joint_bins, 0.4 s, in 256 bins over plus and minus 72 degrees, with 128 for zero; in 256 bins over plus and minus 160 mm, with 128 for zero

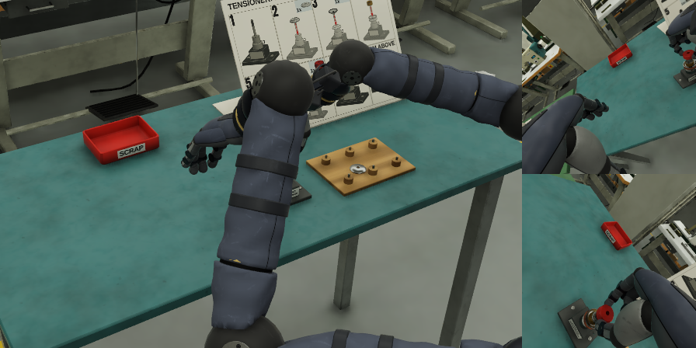R joints 92 10 -73 61 63 -74 32, 701 2 112, 0 0 -100, 95 31 0, 11, tips 16 28 124, 15 63 125, 6 45 63, -10 42 56, -22 42 51. L joints 81 37 -34 100 55 -115 37, 562 241 228, 0 0 -100, -100 0 0, 96, tips 15 12 123, 21 -106 124, 4 -106 125, -13 -107 122, -28 -104 102. Torso joints 549. Base. Camera -95 804 852, 60 -56 -58, -67 -74 3

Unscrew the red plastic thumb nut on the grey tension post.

126 129 134 123 140 133 97 0 128 128 128 128 128 128 128 128 128 128 128 128 128 128 128 128 128 128 128 128 128 128 255 128 128 128 128 128 128 128 128 128 128 128 128 128 128 128 128 128 128 128
